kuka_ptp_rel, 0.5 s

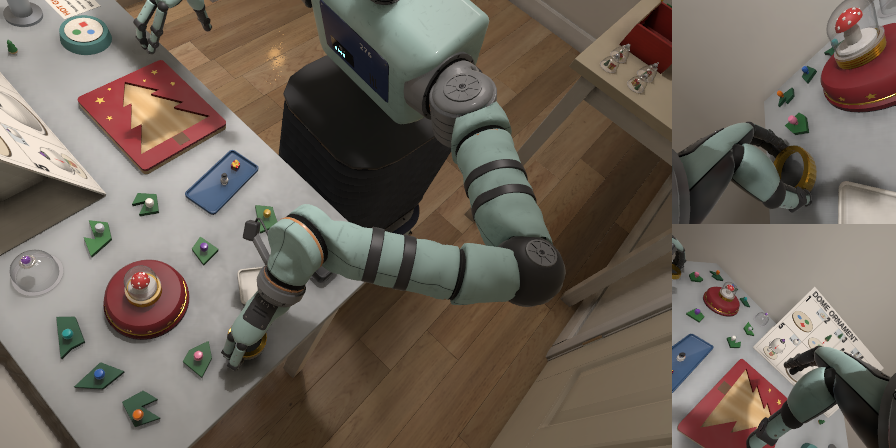R joints 132 72 -66 132 -129 117 -129, 459 -111 198, 0 0 -100, 100 0 0, 81, tips 13 -10 103, 18 89 104, 3 90 105. L joints 93 83 -69 113 85 -89 106, 615 295 19, -1 0 -100, -94 -35 1, 51, tips 13 -7 105, 18 -70 106, 3 -70 105. Torso joints 77. Base. Camera 754 443 725, -45 -26 -85, -74 64 20

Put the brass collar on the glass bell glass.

L: PTP_REL {A1 4.49, A2 0.00, A3 1.08, A4 -1.09, A5 5.97, A6 -5.73, A7 1.06}
L: GRIP(35.6)
L: SET_thumb({thumb_x 1.0, thumb_y -1.0, thumb_z 0.0})
L: SET_index({index_x -0.2, index_y 1.1, index_z -0.6})
